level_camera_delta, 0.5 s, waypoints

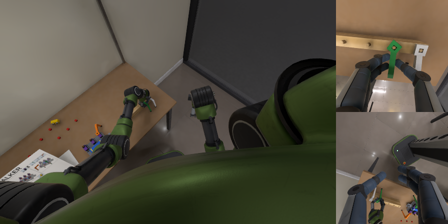R 144 687 289, 2 99 -13, -15 -12 -98, 25, tips 0 -22 146, 12 21 147, -12 21 147. L -169 922 447, -4 100 -4, 67 6 74, 9, tips 0 14 147, 12 -12 148, -12 -13 147. Base. Camera 1006, 0 93 38, 100 0 0

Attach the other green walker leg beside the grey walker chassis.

R500500499501501500501t500500499i500500500m500499499 L500490499500500500491t500491496i500508495m500506497 B500500500
